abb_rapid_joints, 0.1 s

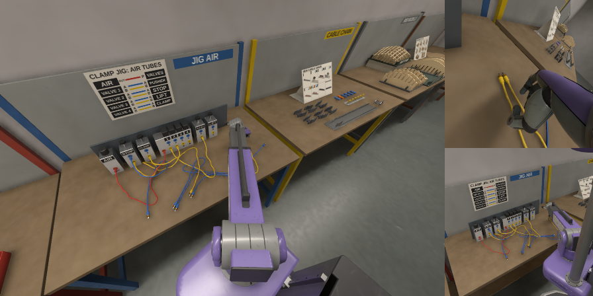R joints 42 81 153 -27 -54 56, 552 -525 56, 7 2 -100, 7 -100 -2, 11, tips 17 26 104, 17 69 105, 6 36 86, -9 31 79, -18 32 70. Torso joints 708. Base. Camera 16 117 838, 51 -45 -73, -66 -75 0
MoveAbsJ [42.1,80.8,152.8,-26.7,-54.0,56.1], vmax, fine, tool0;
g_MoveTo 11.2;
Set_thumb [17.4,26.5,103.7];
Set_index [17.3,69.2,105.4];
Set_middle [6.4,36.1,86.3];
Set_ring [-9.1,31.1,78.7];
Set_little [-17.8,31.8,69.8];
Set_torso [708.1];
Set_base [0.0,0.0,0.0];

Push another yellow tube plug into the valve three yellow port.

MoveAbsJ [38.9,80.6,188.8,-34.5,-63.1,74.5], vmax, fine, tool0;
Set_thumb [17.3,26.4,103.7];
Set_index [17.2,68.9,105.3];
Set_middle [6.3,36.2,86.5];
Set_ring [-9.1,31.0,77.1];
Set_little [-17.6,32.1,70.7];
Set_base [-0.1,0.0,0.0];
